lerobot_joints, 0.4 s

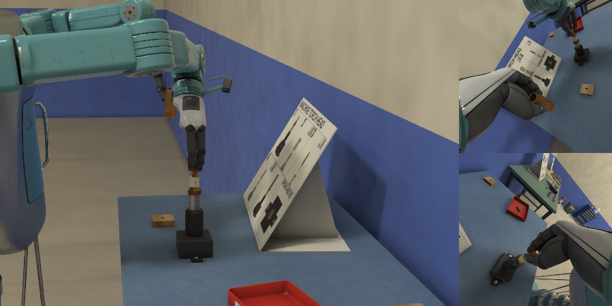R joints 103 -11 -104 66 96 -115 169, 452 -2 190, 0 0 -100, -8 -100 0, 3, tips 15 36 124, 23 53 125, 7 56 124. L joints 131 85 -113 119 100 -62 -4, 425 336 279, 1 0 -100, -79 61 0, 18, tips 15 -30 124, 24 -63 125, 6 -63 124. Torso joints 328. Base. Camera 302 -1497 545, 14 97 -22, 99 -14 2
{"right_j1.pos": 102.7, "right_j2.pos": -11.1, "right_j3.pos": -104.0, "right_j4.pos": 66.1, "right_j5.pos": 95.6, "right_j6.pos": -115.2, "right_j7.pos": 169.1, "right_grip.pos": 3, "right_thumb_x.pos": 15.1, "right_thumb_y.pos": 36.4, "right_thumb_z.pos": 124.2, "right_index_x.pos": 23.4, "right_index_y.pos": 53.4, "right_index_z.pos": 124.8, "right_middle_x.pos": 6.7, "right_middle_y.pos": 55.8, "right_middle_z.pos": 123.9, "left_j1.pos": 130.8, "left_j2.pos": 85.5, "left_j3.pos": -112.8, "left_j4.pos": 119.2, "left_j5.pos": 100.3, "left_j6.pos": -61.9, "left_j7.pos": -4.4, "left_grip.pos": 19, "left_thumb_x.pos": 14.9, "left_thumb_y.pos": -29.9, "left_thumb_z.pos": 124.0, "left_index_x.pos": 24.0, "left_index_y.pos": -63.4, "left_index_z.pos": 124.8, "left_middle_x.pos": 5.9, "left_middle_y.pos": -62.6, "left_middle_z.pos": 123.9, "t1.pos": 328.4, "forward.pos": 0.0, "left.pos": 0.0, "turn_left.pos": 0.0}

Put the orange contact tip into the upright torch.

{"right_j1.pos": 110.7, "right_j2.pos": -16.0, "right_j3.pos": -119.0, "right_j4.pos": 59.3, "right_j5.pos": 115.6, "right_j6.pos": -107.0, "right_j7.pos": 172.5, "right_grip.pos": 0, "right_thumb_x.pos": 15.4, "right_thumb_y.pos": 46.3, "right_thumb_z.pos": 121.1, "right_index_x.pos": 23.4, "right_index_y.pos": 51.3, "right_index_z.pos": 124.8, "right_middle_x.pos": 6.4, "right_middle_y.pos": 52.2, "right_middle_z.pos": 122.2, "left_j1.pos": 131.0, "left_j2.pos": 85.4, "left_j3.pos": -112.6, "left_j4.pos": 119.1, "left_j5.pos": 100.4, "left_j6.pos": -62.1, "left_j7.pos": -4.3, "left_grip.pos": 3, "left_thumb_x.pos": 17.6, "left_thumb_y.pos": -54.9, "left_thumb_z.pos": 114.9, "left_index_x.pos": 21.5, "left_index_y.pos": -49.5, "left_index_z.pos": 119.8, "left_middle_x.pos": 5.6, "left_middle_y.pos": -50.4, "left_middle_z.pos": 118.6, "t1.pos": 327.4, "forward.pos": 0.0, "left.pos": -0.1, "turn_left.pos": 0.0}
